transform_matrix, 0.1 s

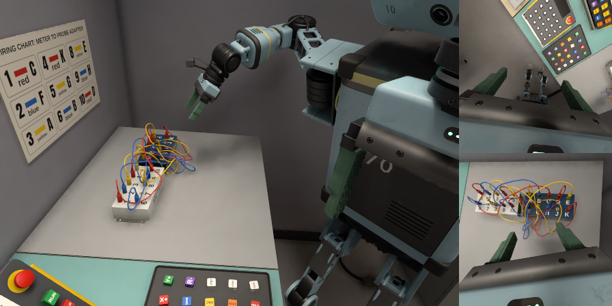R 238 -596 208, 49 -22 -84, -40 -92 1, 80. L 486 115 416, 0 -1 -100, 0 -100 1, 110. Base. Camera 696 134 587, -56 -63 -53, -77 63 7
right matrix: 0.773 -0.397 0.494 0.238 -0.329 -0.918 -0.223 -0.596 0.542 0.010 -0.840 0.208; gripper: 0.080
left matrix: 1.000 0.000 0.003 0.486 0.001 -1.000 -0.006 0.115 0.003 0.006 -1.000 0.416; gripper: 0.110
base: 0.000 0.000 0.000

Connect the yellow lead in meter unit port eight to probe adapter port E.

done
